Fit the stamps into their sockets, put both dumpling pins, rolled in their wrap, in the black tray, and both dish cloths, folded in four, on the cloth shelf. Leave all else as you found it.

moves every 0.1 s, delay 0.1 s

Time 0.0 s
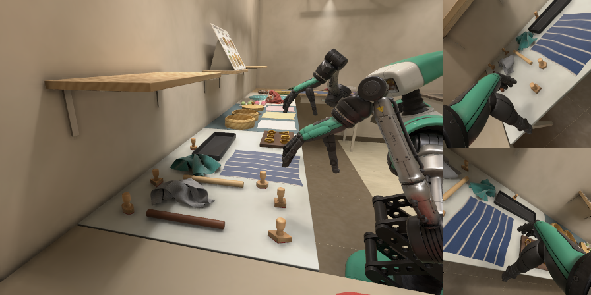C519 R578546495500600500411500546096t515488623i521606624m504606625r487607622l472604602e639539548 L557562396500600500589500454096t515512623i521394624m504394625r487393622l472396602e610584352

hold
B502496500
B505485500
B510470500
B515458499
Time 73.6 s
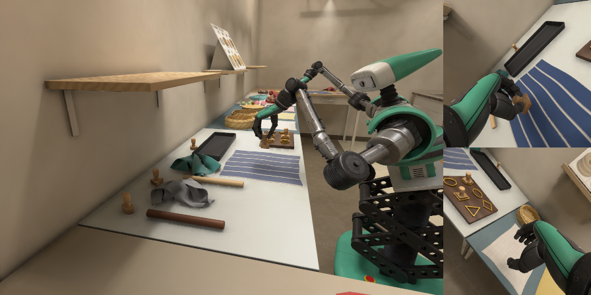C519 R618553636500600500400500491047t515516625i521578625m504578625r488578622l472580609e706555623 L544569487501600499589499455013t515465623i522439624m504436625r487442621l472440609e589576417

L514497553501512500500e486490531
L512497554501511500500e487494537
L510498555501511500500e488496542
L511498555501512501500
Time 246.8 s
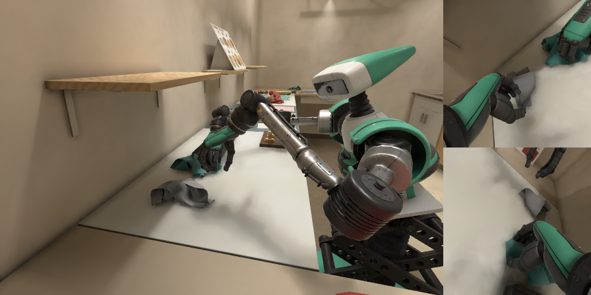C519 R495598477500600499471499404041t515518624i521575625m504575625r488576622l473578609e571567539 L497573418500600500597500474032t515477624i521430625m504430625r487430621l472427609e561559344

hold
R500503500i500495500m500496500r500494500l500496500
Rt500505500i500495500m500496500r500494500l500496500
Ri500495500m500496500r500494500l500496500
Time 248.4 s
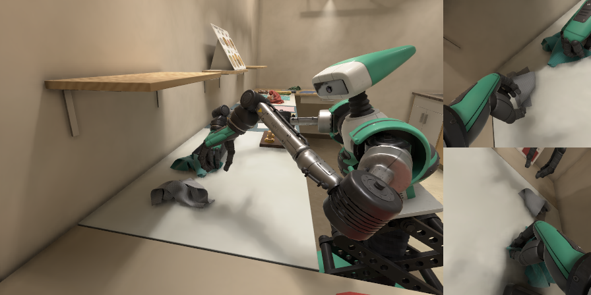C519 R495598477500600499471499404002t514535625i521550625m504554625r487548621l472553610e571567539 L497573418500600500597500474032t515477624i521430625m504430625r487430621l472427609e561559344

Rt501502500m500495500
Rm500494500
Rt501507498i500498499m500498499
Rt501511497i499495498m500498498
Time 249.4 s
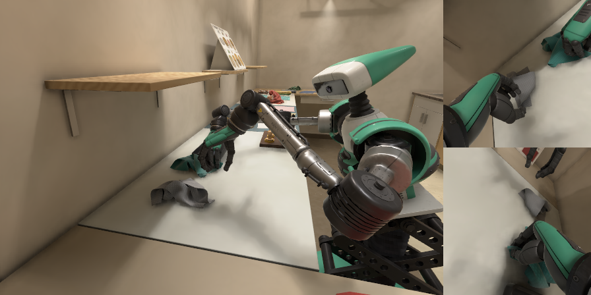C519 R495598477500600499471499404000t514536625i521550626m504551625r487547621l473549610e571567539 L497573418500600500597500474032t515477624i521430625m504430625r487430621l472427609e561559345

R500503500t503524491e501498502
hold
R500502501
Ri499489495
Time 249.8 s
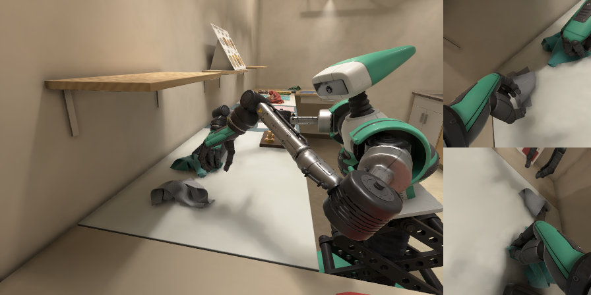C519 R495598477500600499471499404000t514536625i521549625m504551625r487547621l473549610e571566540 L497573418500600500597500474032t515477624i521430625m504430625r487430621l472427609e561560344

R500501501
hold
hold
Rt502524491m500493497
hold
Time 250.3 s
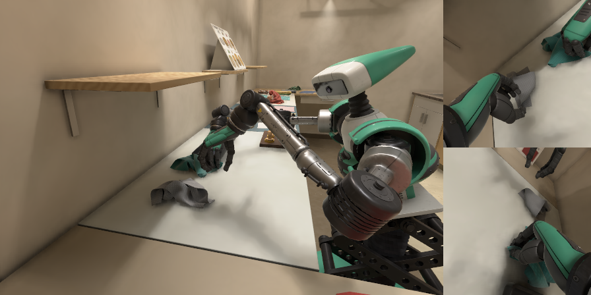C519 R494598478500600499471499404000t515537625i523550626m503551626r487547621l473549610e571566540 L497573418500600500597500474032t515477624i521430625m504430625r487430621l472427609e561560344

hold
R501499500
R502497500
R504494500500501500500
R505491501500502500500
R506487500500502500500
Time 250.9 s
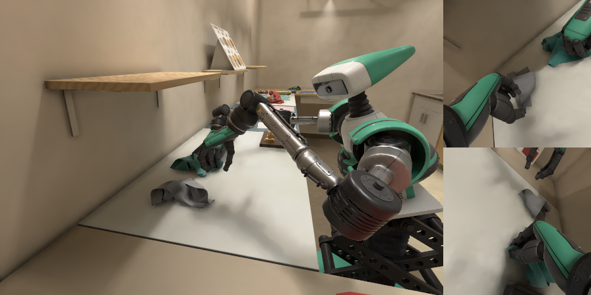C519 R495597478500600499471499404000t515537625i523550626m503551626r487547621l473549610e571566540 L497573418500600500597500474032t515477624i521430625m504430625r487430621l472427609e561560344

R508484499500503500500
R511482500500505500500
R514482502500507500500
R518483501499510501500
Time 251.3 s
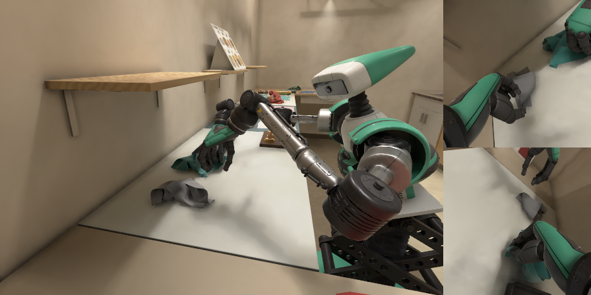C519 R499590478500600499466499406000t515537625i523550626m503551626r487547621l473549610e573564544 L497573418500600500597500474032t515477624i521430625m504430625r487430621l472427609e561560344

R521484501498513501500
R522484501497515501500e517493523
R522483501497516501500
R522482501497516501500
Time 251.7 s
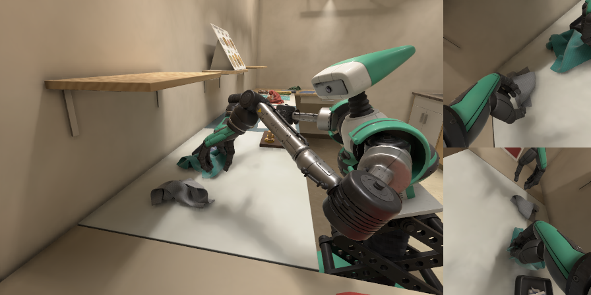C519 R507583478498600497449496414000t515537625i523550626m503551626r487547621l473549610e579561553 L497573418500600500597500474032t515477624i521430625m504430625r487430621l472427609e561559344

R523482501497515501500
R522481501498515502500
R520480502498516502500
R518479503498516502500
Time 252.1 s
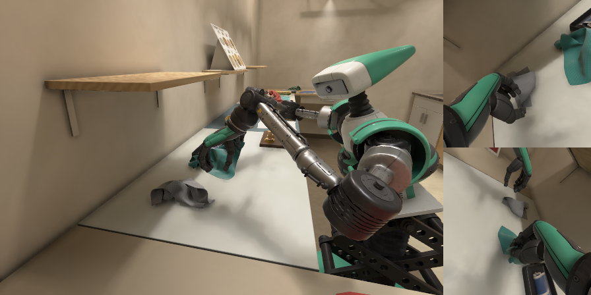C519 R517575479494600494430491429000t515537625i523550626m503551626r487547622l473549610e586558561 L497573418500600500597500474032t515477624i521430625m504430625r487430621l472427609e561559344

R517478504499515502500
R516477505499515501500e509483506
R515477505499516502500
R515477504499516502500
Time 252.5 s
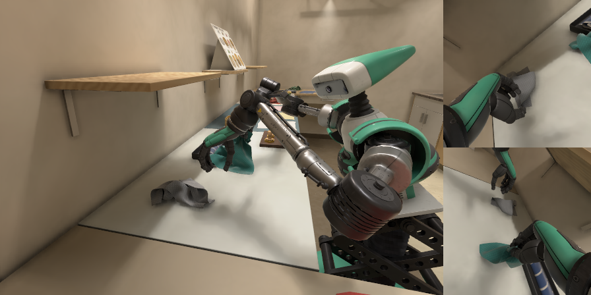C519 R524566480489599494416487447000t515537625i523550626m503551626r487547622l473549610e591552564 L497573418500600500597500475032t515477624i521430625m504430625r487430621l472427609e561560344

R514477503499515502500
R512481502499512501500
R509485502499509501500
R506489502500506501500
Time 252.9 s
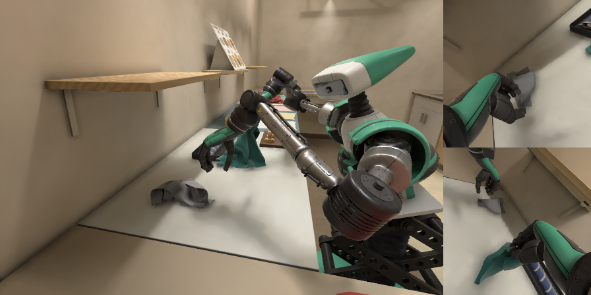C519 R530556482485599495407484467000t515537625i523550626m503552626r487547622l473549610e593546565 L497573418500600500597500474032t515477624i521430625m504430625r487430621l472427609e561560345

R504493501500504500500
R503497500
hold
hold
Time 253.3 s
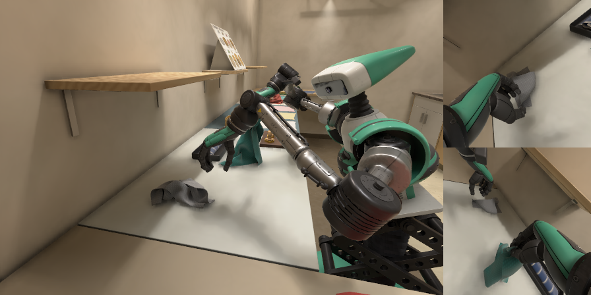C519 R532553482484599495405483474000t515537625i523550626m503552626r487547622l473549610e593543564 L497573418500600500597500474032t515477624i521430625m504430625r487430621l472427609e561560345

hold
R500499500 L500499500
R500495500e500498499 L501495500e500498501
R501489500501500501500e499497497 L502488500e501495502
